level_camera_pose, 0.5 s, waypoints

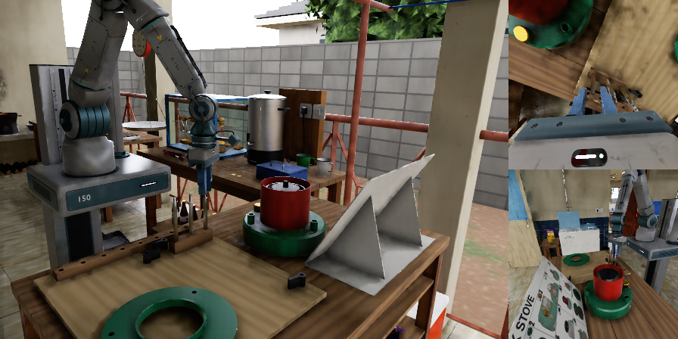R -130 310 946, 0 100 0, -25 0 -97, 26. Camera 1279, 1 26 97, 100 -2 0
R467577486500600500475500403026

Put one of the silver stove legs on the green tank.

R467588487500600500475500403026
